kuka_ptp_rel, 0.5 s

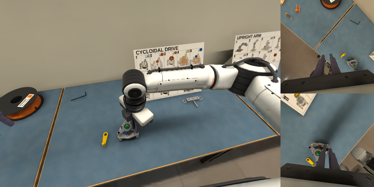R joints 78 20 -91 107 78 -89 -34, 375 -29 101, 0 0 -100, -85 -52 0, 13. L joints 109 73 -83 125 -70 107 -70, 330 311 305, 0 0 -100, 82 -58 0, 21. Torso joints 387. Base. Head -9 48. Camera 148 -11 574, 66 -10 -74, -15 -99 0

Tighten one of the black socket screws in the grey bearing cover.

R: PTP_REL {A1 2.58, A2 -0.34, A3 -3.62, A4 -0.32, A5 1.48, A6 3.27, A7 -63.12}
L: PTP_REL {A1 -0.51, A2 0.34, A3 -0.35, A4 0.44, A5 -0.60, A6 -0.63, A7 -0.14}
SET_torso({t1 4.8})
